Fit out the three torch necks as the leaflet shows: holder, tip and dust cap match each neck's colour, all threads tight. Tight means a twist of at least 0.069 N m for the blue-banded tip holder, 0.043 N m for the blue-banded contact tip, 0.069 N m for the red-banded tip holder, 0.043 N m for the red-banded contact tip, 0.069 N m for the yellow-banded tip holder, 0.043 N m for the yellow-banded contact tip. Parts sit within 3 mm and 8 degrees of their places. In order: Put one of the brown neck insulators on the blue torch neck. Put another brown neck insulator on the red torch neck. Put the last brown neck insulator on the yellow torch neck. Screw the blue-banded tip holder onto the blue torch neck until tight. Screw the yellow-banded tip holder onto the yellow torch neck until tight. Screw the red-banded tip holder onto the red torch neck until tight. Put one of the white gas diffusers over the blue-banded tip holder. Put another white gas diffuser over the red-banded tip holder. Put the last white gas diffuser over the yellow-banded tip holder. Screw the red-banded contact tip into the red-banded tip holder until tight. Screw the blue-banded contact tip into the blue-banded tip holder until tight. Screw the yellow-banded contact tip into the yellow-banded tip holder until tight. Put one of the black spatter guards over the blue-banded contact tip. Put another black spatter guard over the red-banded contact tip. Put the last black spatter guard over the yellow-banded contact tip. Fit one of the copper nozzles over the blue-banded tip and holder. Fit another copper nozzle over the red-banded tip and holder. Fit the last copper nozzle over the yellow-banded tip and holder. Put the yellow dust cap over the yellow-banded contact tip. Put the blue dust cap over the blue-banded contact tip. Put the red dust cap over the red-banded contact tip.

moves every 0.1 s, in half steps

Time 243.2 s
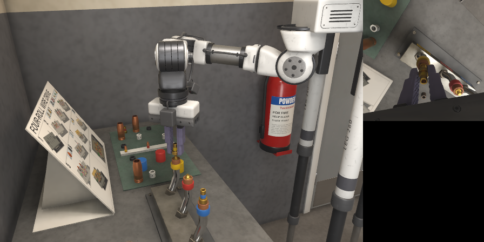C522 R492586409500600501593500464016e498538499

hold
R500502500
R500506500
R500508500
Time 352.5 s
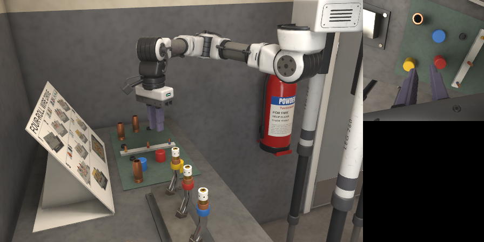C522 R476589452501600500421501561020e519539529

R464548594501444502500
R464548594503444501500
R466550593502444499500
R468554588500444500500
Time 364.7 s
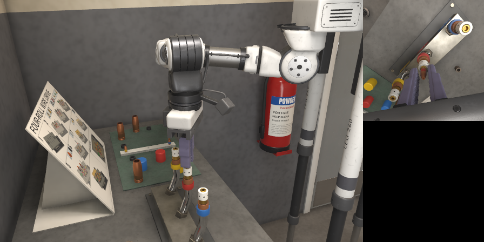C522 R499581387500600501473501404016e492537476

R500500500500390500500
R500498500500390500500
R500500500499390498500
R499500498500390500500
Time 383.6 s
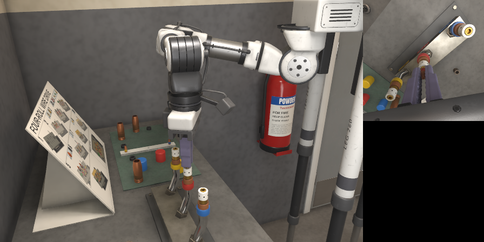C522 R499581387500600501469501405008e494527478

R500500500500610500500
R502500499500612500500
R502500499500612500500
R500500500500610500500
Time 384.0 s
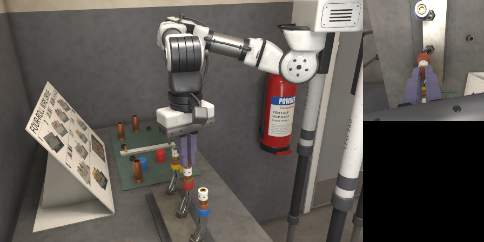C522 R499581387500600501408501460008e495522478

R500500500502610499500
R500500500502610499500
R500500500501610502500e505484497
R500500500501610502500e502496499
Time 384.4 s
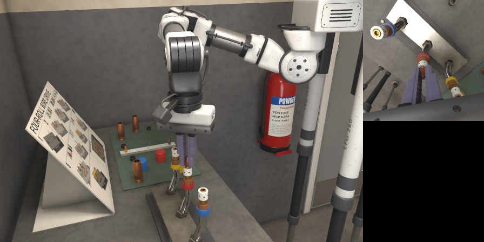C522 R499581387501600501405500530008e497516478

R500500500500612500500
R500500500500612500500e500498500
R500500500500610500500e497506499
R500500500500610500500
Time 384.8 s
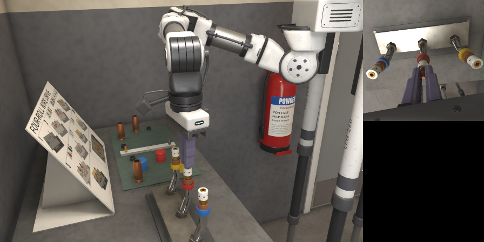C522 R499581387501600501468500595008e497516478

R500500500501610502500e499502498
R500500500503610501500
R500500500500612500500e502496499
R500500500500612500500e497508499
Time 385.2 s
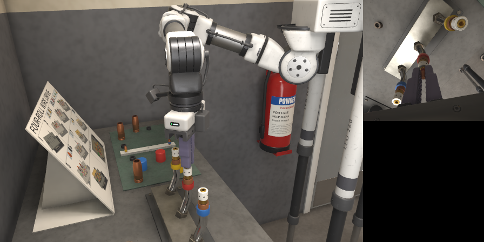C522 R499581387500600501539499592008e497515477

R500500500500610500500
R500500500500602500510
R500500500500564500508e505486497
R500500500502524499500
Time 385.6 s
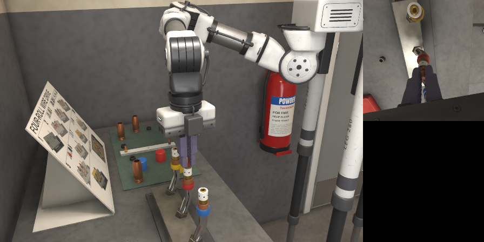C522 R499581387500600501593499537008e498513477

hold
R501498502500500500500
hold
R500500500
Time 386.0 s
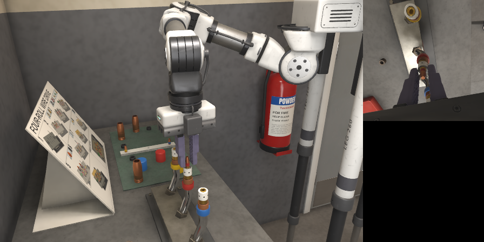C522 R499581387501600501594499535016e498513477

hold
hold
hold
R500500500500454500500
R500500500500410500500
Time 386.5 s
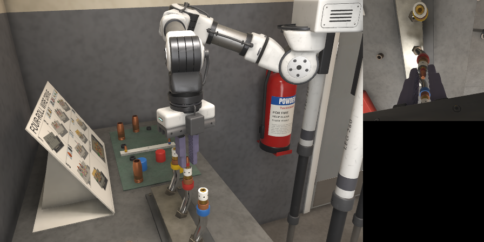C522 R499581387501600501588499547016e498514477

R498500501500394500500
R500500500500392500500
R500500500500392500500e489536505
R500500500500392500500
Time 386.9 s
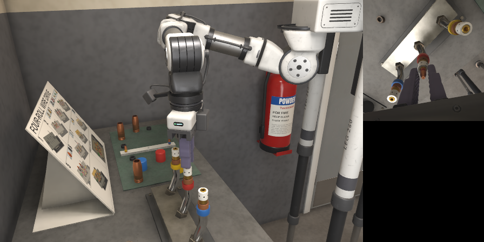C522 R499581387500600501517499599016e495521478

R500502500500392500500
R500500500499392498500
R499500498499392498500
R500500500500392500500
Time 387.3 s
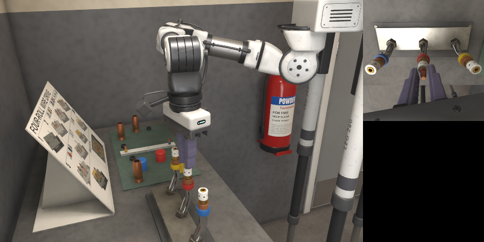C522 R499581387501600501440500580016e494526478

R500500500500392500500e495526498
R500500500500392500500
R500502500500392500500
R502500499500392500500
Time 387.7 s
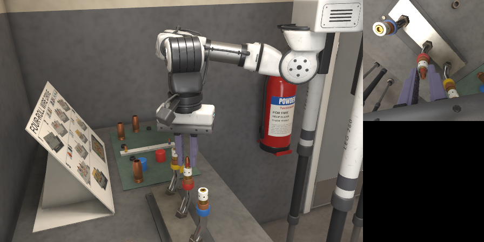C522 R499581387500600501401500512016e493531477

R500500500500392500500
R500500500500392500500
R500500500499392498500e496526497
R500500500499392498500
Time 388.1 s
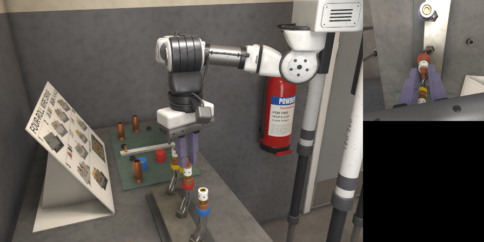C522 R499581387500600501417501444016e493535477

R500502500500392500500
R500500500500392500500
R500500500500392500500e502486499
R500500500500392500500
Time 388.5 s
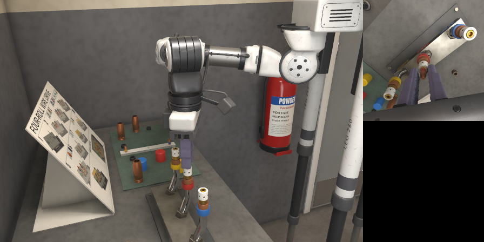C522 R499581387500600501493501400016e492536477

R500500500500392500500
R499500498500398500500
R500500500500436500500
R500500500
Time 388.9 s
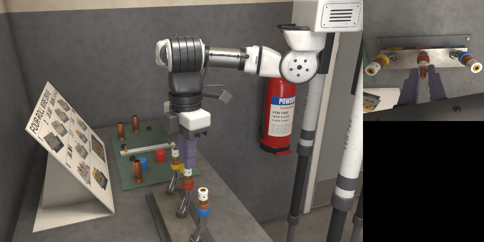C522 R499581387500600501550501413016e492537476

hold
R500502500500500500493
hold
hold
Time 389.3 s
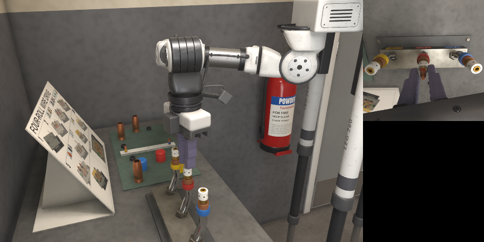C522 R499581387500600501550501414016e492538476

hold
hold
R500500500500500500496
hold
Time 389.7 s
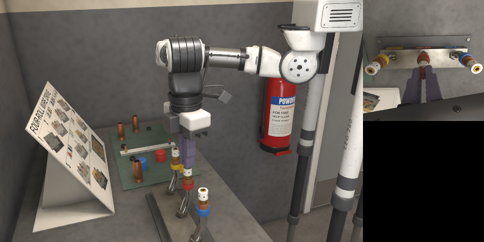C522 R499581387500600501550501413008e492538477

hold
R500500500500500500497
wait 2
R500498500500546500500
R500498500500590500500
R500498500500606500500
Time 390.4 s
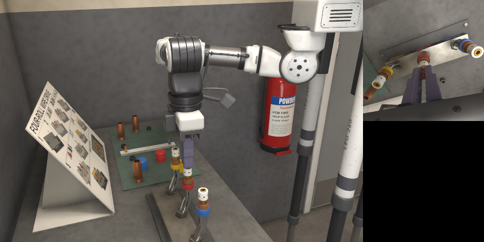C522 R499581387500600501510501400008e492536477

R500498500500608500500
R500496500500608500500
R500496500500608500500
R500496500500608500500
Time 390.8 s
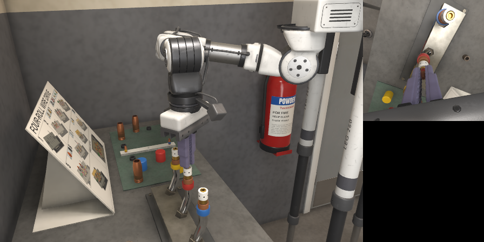C522 R499581387501600501442501418008e493532477

R499496498500608500500
R499494498500608500500
R499494498500608500500
R499494498501608502500
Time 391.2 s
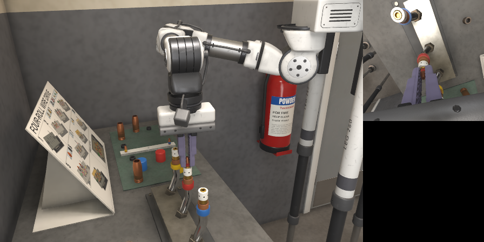C522 R499581387501600501400501495008e494527478

R499494498501608502500
R499494498500608500500
R499494498500608500500
R499494498501608502500
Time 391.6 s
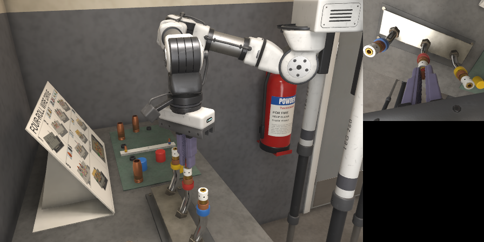C522 R499581387501600501428500569008e495521478

R499494498501608502500
R499494498498608501500
R500494500499608503500e506482504
R500496500501608502500e498506501
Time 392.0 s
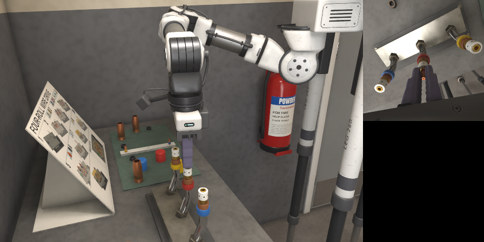C522 R498581387500600501490499600008e497516478

R500496500500600500500
R500496500500564500500
hold
hold
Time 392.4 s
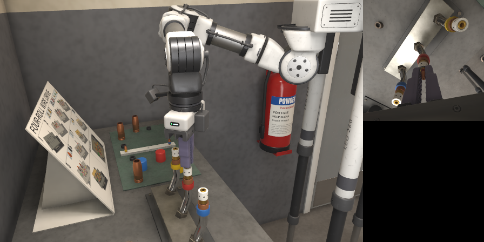C522 R498581387500600501537499593008e497515477

hold
R502496499500500500512
hold
hold
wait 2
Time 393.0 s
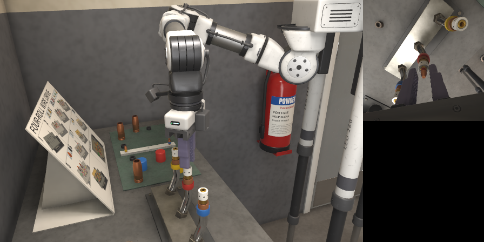C522 R499581387500600501537499593020e497515477

hold
R498488501
R498462501e501498502
R497436508500496500500e498510510
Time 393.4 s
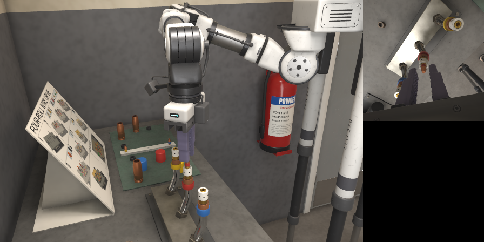C522 R498577387500600501537499593020e498514478

R497422521500486500500e502504523
R492442548500472500500e510500544
R487484581500460500500e513516576
R483522601500454500500e519530597
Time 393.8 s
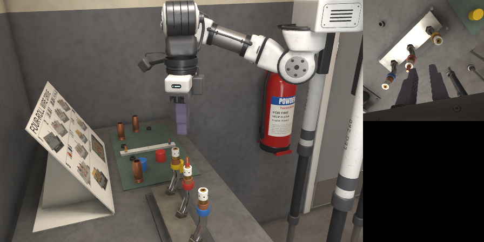C522 R497567400500600500515500599020e499516488

R483538605502450499500e527528600
R486542602502450499500
R486542602500452500500
R486542602500452500500
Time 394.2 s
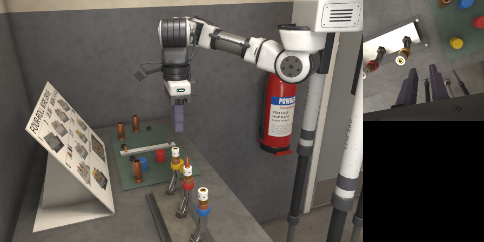C522 R494575420500600500482500598020e506524510

R486544602502450499500
R485544600502450499500
R485542600500450500500
R486542602500450500500
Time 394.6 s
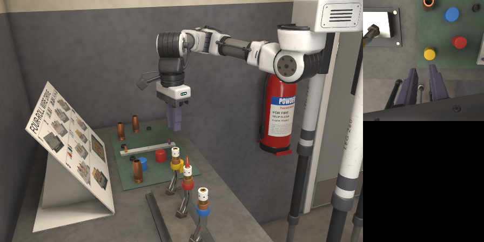C522 R490585445501600500443500582020e518535528

R484542602500452500500
R483542601502452499500e568544556
R485544600503450501500
R485544600501450502500
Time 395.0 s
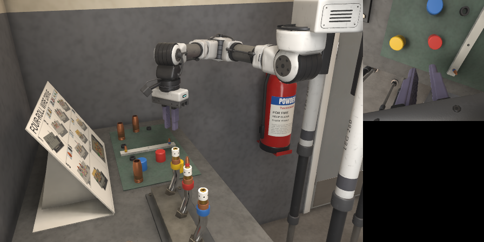C522 R487595467501600501418500557020e534544541

R485546600500450500500
R485550595502450499500
R485554586500450500500
R487554568500456500500
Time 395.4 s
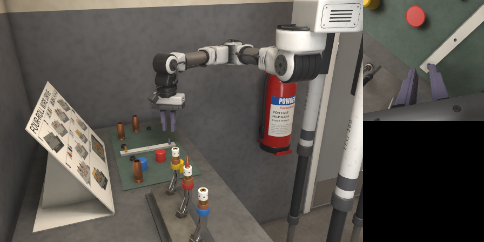C522 R484606487501600500403501523020e549550548

R494550540501466502500
R498536519501478502500
hold
hold
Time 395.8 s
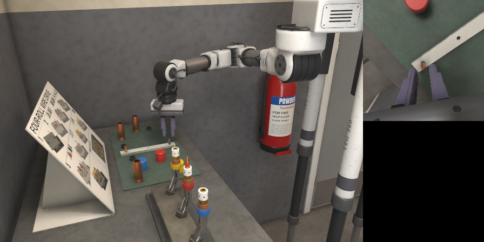C522 R483612491501600500401501510020e552553549

hold
hold
R502512499
R502524499
R502530499501500497500
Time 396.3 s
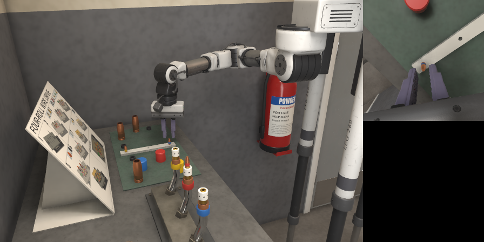C522 R483615491501600501401500510020e552554549

R499528498e499522498
R499522498e502518499
R500516500
hold
